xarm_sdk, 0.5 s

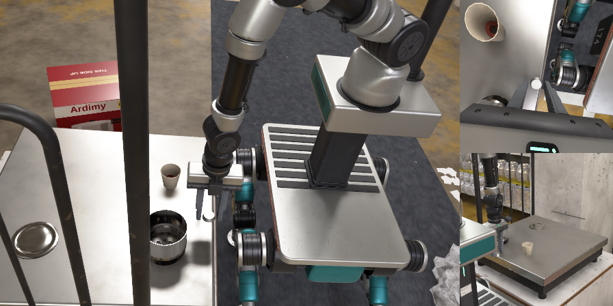R 180 -364 164, 0 -1 -100, -1 100 -1, 42. Camera 876 -441 1025, -73 11 -67, 4 99 12
arm.set_servo_cartesian([179.8, -363.9, 163.5, -179.6, -0.2, -179.7])
arm.set_gripper_position(278)

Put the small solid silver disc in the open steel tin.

arm.set_servo_cartesian([179.2, -356.2, 156.6, -162.1, 0.0, -179.7])
